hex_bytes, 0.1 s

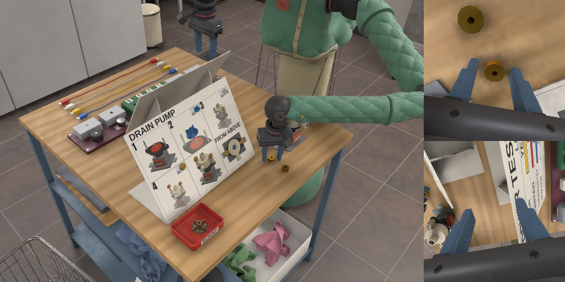R -22 617 1168, 0 100 0, -71 0 71, 55. L 207 930 987, 0 100 0, -99 0 -10, 42. Base. Camera 948, 0 65 76, 100 0 0

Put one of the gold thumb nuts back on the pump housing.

800800800800800800807800800800800800800D32800800800
